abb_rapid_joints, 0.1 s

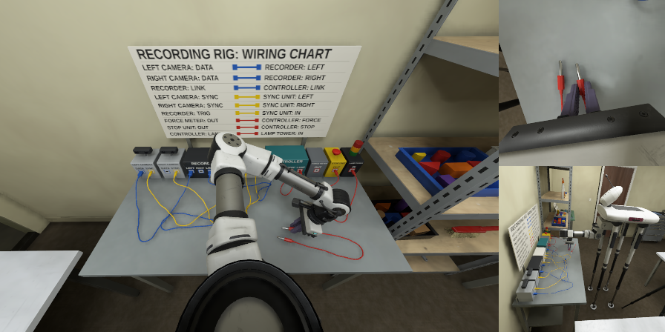R joints -15 94 113 123 -86 -92 168, 533 -176 30, 5 40 -91, 100 -10 1, 12. Torso joints 677. Base. Head 0 46. Camera 251 0 670, 70 0 -72, 0 -100 0
MoveAbsJ [-15.0,94.1,112.6,122.7,-85.7,-92.2,167.6], vmax, fine, tool0;
g_MoveTo 12.1;
Set_torso [677.0];
Set_base [0.0,0.0,0.0];
Set_head [0.0,45.7];

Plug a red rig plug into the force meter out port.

MoveAbsJ [-15.8,95.0,109.1,119.7,-91.9,-93.8,161.9], vmax, fine, tool0;
g_MoveTo 0.4;
Set_torso [681.5];
Set_base [0.0,-0.1,0.0];
Set_head [0.1,45.7];
